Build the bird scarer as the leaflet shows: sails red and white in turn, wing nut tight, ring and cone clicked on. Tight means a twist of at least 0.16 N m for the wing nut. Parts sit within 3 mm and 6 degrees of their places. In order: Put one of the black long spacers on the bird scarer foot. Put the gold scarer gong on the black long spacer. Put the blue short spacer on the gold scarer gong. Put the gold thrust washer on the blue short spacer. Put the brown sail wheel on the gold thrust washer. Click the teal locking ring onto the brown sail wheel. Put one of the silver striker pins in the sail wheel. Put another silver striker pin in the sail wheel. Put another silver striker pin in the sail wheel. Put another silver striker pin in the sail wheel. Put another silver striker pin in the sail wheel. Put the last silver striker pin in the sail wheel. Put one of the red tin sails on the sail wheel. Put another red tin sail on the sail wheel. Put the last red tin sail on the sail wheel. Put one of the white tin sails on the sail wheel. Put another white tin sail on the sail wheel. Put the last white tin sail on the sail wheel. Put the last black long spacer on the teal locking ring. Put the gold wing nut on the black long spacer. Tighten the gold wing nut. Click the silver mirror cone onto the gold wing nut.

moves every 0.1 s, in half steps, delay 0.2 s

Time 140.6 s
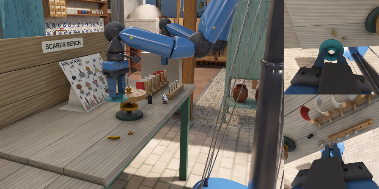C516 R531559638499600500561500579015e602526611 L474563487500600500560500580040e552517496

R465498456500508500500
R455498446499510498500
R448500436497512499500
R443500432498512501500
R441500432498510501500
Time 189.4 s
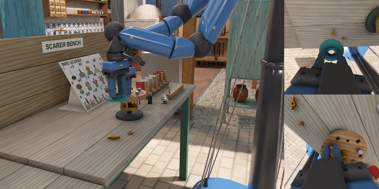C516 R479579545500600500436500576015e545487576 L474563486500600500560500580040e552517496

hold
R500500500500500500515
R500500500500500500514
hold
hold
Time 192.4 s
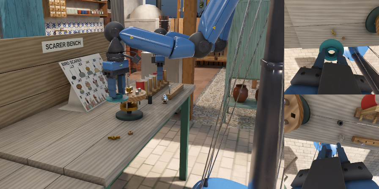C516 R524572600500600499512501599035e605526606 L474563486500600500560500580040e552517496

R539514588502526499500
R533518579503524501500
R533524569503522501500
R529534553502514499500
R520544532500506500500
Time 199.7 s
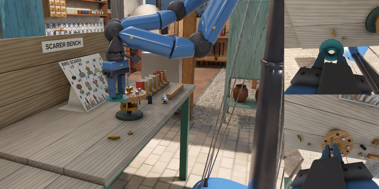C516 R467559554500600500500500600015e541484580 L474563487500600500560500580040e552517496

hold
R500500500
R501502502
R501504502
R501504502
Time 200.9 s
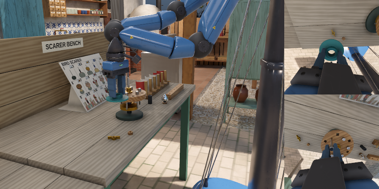C516 R467561554500600500500500600015e541483580 L474563486500600500560500580040e552517496

R500502500 L500502500
R500502500e500508500 L501502502e500506500
R502504499e503512501 L501504502e500508500
R503504501e502508499 L502504499e500506500
R500504500e500504500 L502504499e500504500
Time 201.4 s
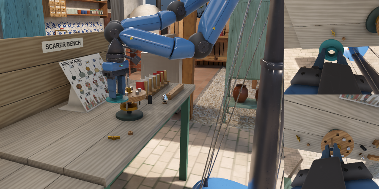C516 R467562554500600500500500600015e541485580 L474564486500600500560500580040e552519496

R500506500e500506500 L500506500e500506500
R500504500e500508500 L500506500e498508501
R500504500e500508500 L500504500e498506501
R501506502e500508500 L501504502e500506500
R503508501e500508500 L501506502e500508500
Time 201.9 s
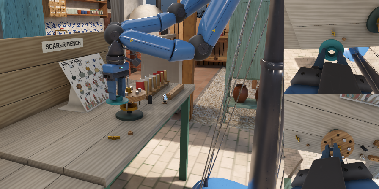C516 R467563554500600500500500600015e541486580 L474566486500600500560500580040e552520496

R502508499e500508500 L502508499e500508500
R500508500e500508500 L502508499e500510500
R500508500e500510500 L500508500e500510500
R500508500e500510500 L500508500e498510501
R500508500e500510500 L500508500e498510501
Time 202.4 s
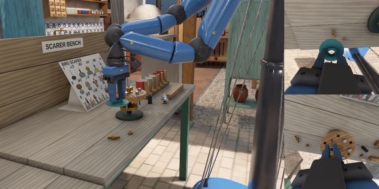C516 R467566554500600500500500600015e541489580 L474568486500600500560500580040e552523496

R500508500e500510500 L501508502e500510500
R500508500e500510500 L501508502e500510500
R500508500e500510500 L502510499e500510500
R503510501e500510500 L502510499e500510500
R502510499e500510500 L500510500e500510500
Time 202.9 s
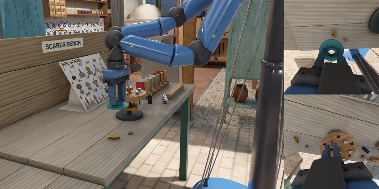C516 R467568554500600500500500600015e541491580 L474571486500600500560500580040e552526496

R500510500e500510500 L500510500e498510501
R500508500e500512500 L500508500e500510500
R500508500e500512500 L500508500e500510500
R501510502e500510500 L501508502e500510500
R501508502e500510500 L503508501e500510500
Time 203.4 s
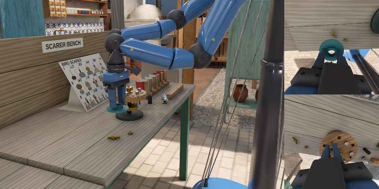C516 R467571554500600500500500600015e541494580 L473574486500600500560500580040e552528496

R500508500e500510500 L502510499e500510500
R502508499e500510500 L500510500e498510501
R502508499e500510500 L500508500e498508501
R500508500e500508500 L500506500e500508500
R500508500e500508500 L500508500e500508500
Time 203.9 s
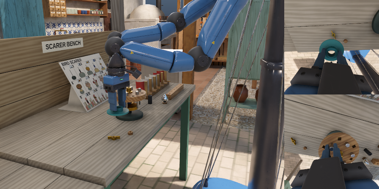C516 R467574554500600500500500600015e541497580 L474576486500600500560500580040e552531496

R500508500e500508500 L501508502e500508500
R500506500e500508500 L503506501e500508500
R500506500e500508500 L502506499e500508500
R500506500e500508500 L500506500e497506499
R500504500e500506500 L500504500e498504501
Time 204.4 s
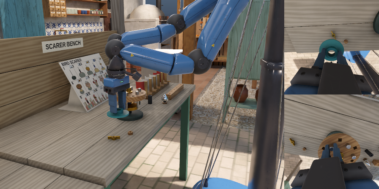C516 R467576554500600500500500600015e541499580 L474579486500600500560500580040e552533496

R500504500e500506500 L500504500e500504500
R500504500e500506500 L500504500
R503504501 L500504500
R500502500 L500502500
R500504500 L503502501
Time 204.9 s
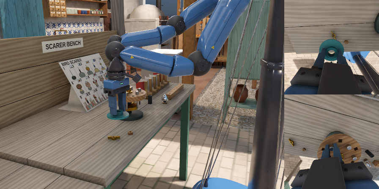C516 R467578554500600500500500600015e541501580 L473580486500600500560500580040e552535496

L503502501
Re503510501 L500502500
R500500500
hold
hold
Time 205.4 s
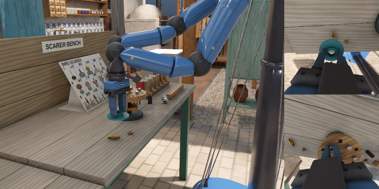C516 R467579554500600500500500600015e541502580 L474581486500600500560500580040e552536496

hold
R502500499500500500517
hold
R500498500
hold
hold
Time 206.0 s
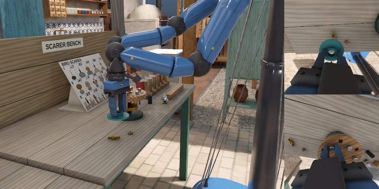C516 R467579554500600500500500600032e540501580 L474581486500600500560500580040e552536496

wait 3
R501498502 L500496500
R501486502e503488501 L500486500e500486500
R502470499e500468500 L500468500e500468500
R502456499e502462499 L503454501e500458500
R503448501e504466502 L503448501e497458499
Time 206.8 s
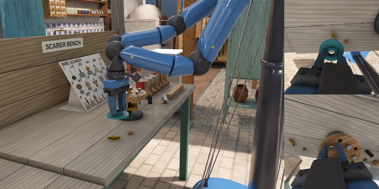C516 R467575554500600500500500600032e541498580 L473577486500600500560500580040e552532496

R503450501e504466502 L503452501e497458499
R500458500e500462500 L500458500e498458501
R500464500e500460500 L500462500e500460500
R500470500e497456499 L500470500e500462500
Re496466498 L500486500e501472502
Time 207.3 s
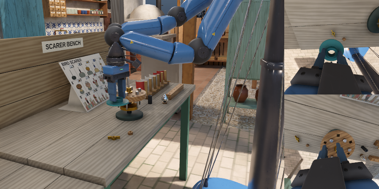C516 R467562554500600500500500600032e541488580 L474565486500600500560500580040e552521496

hold
hold
hold
hold
R500496514500504500506
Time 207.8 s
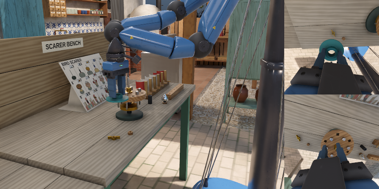C516 R467561554500600500500500600032e541483580 L474563486500600500560500580040e552518496

R502496530500506500500
R503498547500508500500
R505496560500510500500
R514498573500512500506
R525502582500512500497
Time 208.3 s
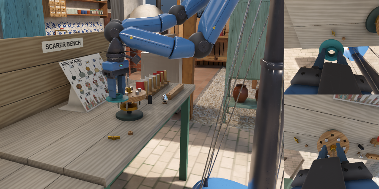C516 R468560564500600500506500600038e544490586 L474563486500600500560500580040e552518496

R534508584500512500500
R540512579500512500500
R545514576502512499507
R546516573502512499500
R545514576500510500500
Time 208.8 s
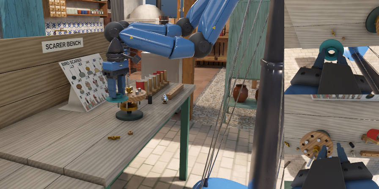C516 R477562586500600500518500598035e556506598 L474563486500600500560500580040e552518496

R543510580500510500500
R543512580502512499500
R545514576502512499500
R545514576500510500500
R543514577500510500500
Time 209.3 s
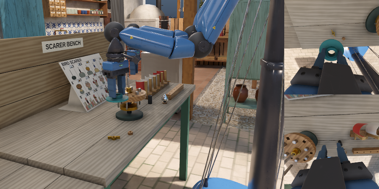C516 R489566608500600500528500596035e568515607 L474563486500600500560500580040e552518496

R544514577502510499500
R544516574502510499500
R542524571500510500500
R536534565500510500500
R526542545
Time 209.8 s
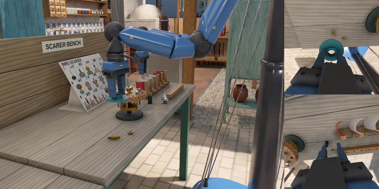C516 R500571629500600500537500593035e579519614 L474563486500600500560500580040e552518496

R517542525
R509532513
R506520508
R503510505
R499506503
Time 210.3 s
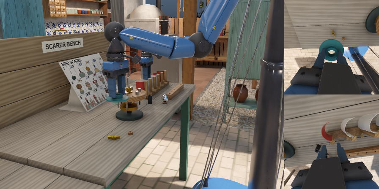C516 R505581637500600500540500592035e582521615 L474563486500600500560500580040e552518496

hold
hold
hold
R503502501
R504506499
R504512499
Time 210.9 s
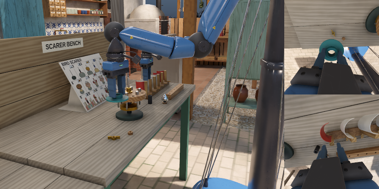C516 R504582637500600500540500592035e582521616 L474563486500600500560500580040e552518496

R503518501
R501524502
R500526500
R498524501
R498518501
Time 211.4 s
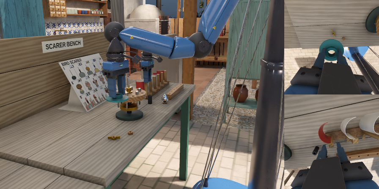C516 R505587637500600500540500592035e582521616 L474563486500600500560500580040e552518496

R501512502
R503508501
R502506499
R499502498
hold
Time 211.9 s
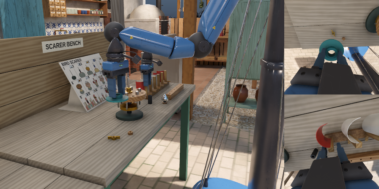C516 R505591637500600500540500592035e581520616 L474563486500600500560500580040e552518496

R500500500
R500500500500500500473
hold
hold
hold
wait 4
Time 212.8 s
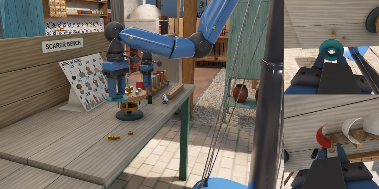C516 R505591637500600500540500592035e581520616 L474563486500600500560500580040e552518496

hold
hold
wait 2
R501498502
R501496502
R501492502
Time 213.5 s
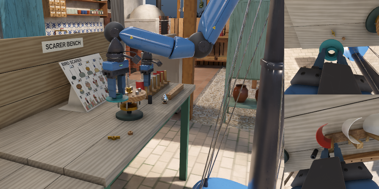C516 R505591637500600500540500592019e581520616 L474563486500600500560500580040e552518496

R501488502
R501484502
R500480500
R500476500
R502474499
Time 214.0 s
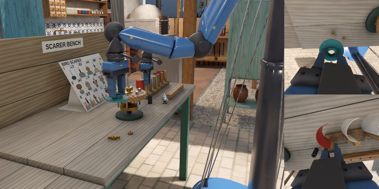C516 R505588637500600500540500592019e581520616 L474563486500600500560500580040e552518496

R502472499
R502470499
R500474500
R502480499
R500488500
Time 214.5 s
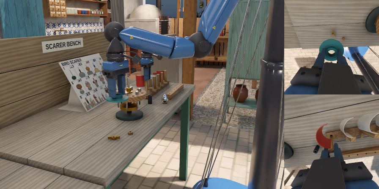C516 R505580637500600500540500592019e582521616 L474563486500600500560500580040e552518496

hold
hold
hold
R499486496
R499472491
R497462485
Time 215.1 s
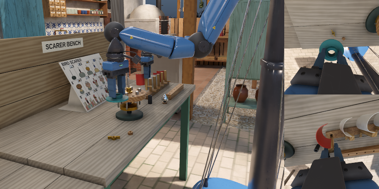C516 R505578637500600500540500592019e582521615 L474563486500600500560500580040e552518496

R494454480
R487440475
R484434467500502500500
R481450462499510498500
R476472458499518498500
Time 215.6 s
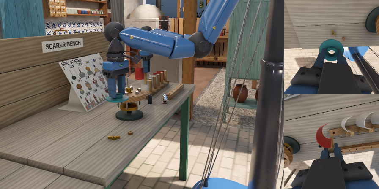C516 R503565632499600500540500592019e579520614 L474563486500600500560500580040e552518496

R470482453500524500500
R467488445500528500500
R466490441500528500500
R471492440500528500500
R472490439498528501500
